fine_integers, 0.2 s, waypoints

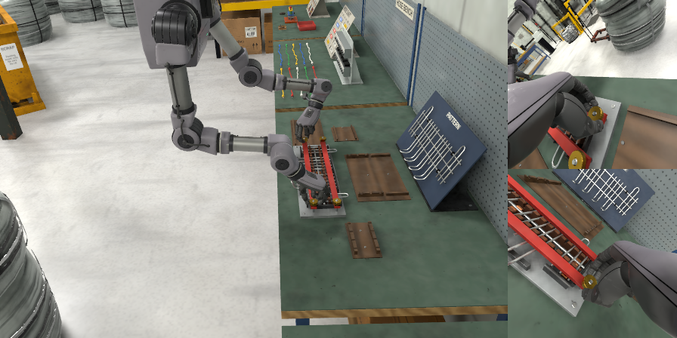R 425 -212 61, 0 0 -100, 98 17 0, 25, tips 15 27 124, 22 68 125, 5 67 125, -12 40 58, -27 38 53. L 418 251 62, 0 0 -100, 64 77 0, 25, tips 16 -26 124, 22 -66 125, 5 -66 125, -11 -40 58, -27 -39 52. Base. Camera 341 -1437 955, -8 85 -52, 100 5 -7
42467,-21238,6147,-20166,-24032,-43,2521,1543,2733,12436,2234,6793,12545,500,6715,12477,-1151,4040,5781,-2720,3780,5341,41799,25139,6182,10748,29517,13,2543,1569,-2576,12424,2220,-6629,12488,500,-6610,12490,-1147,-4011,5825,-2747,-3898,5247,0,0,0

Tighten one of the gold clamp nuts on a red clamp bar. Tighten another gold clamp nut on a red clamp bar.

42560,-21383,6447,-15288,-27452,-21,2544,1558,2703,12407,2233,6884,12544,500,6729,12447,-1156,4041,5834,-2740,3772,5391,41807,25112,6426,5004,31025,-10,2659,1563,-2531,12416,2218,-6716,12516,500,-6754,12498,-1159,-4007,5878,-2721,-3896,5250,-2,-2,0
